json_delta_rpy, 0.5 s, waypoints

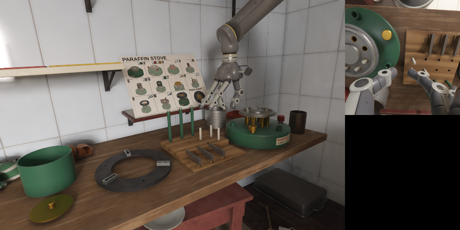R 674 148 177, 1 0 -100, -35 94 0, 23, tips 0 -25 176, 30 124 157, 0 22 178, -30 121 160. Base. Camera -77 487 355, 96 -12 -25, -14 -99 -6

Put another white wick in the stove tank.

{"arm": {"position": {"x": 17.2, "y": 113.4, "z": -45.9}, "rotation": {"roll": 0.1, "pitch": -0.1, "yaw": 0.0}, "grip": 0.16, "thumb": {"thumb_x": 0.0, "thumb_y": -0.4, "thumb_z": 0.0}, "index": {"index_x": 0.0, "index_y": -0.4, "index_z": 0.6}, "middle": {"middle_x": 0.0, "middle_y": 0.2, "middle_z": 0.0}, "ring": {"ring_x": 0.0, "ring_y": 3.9, "ring_z": -3.8}}}
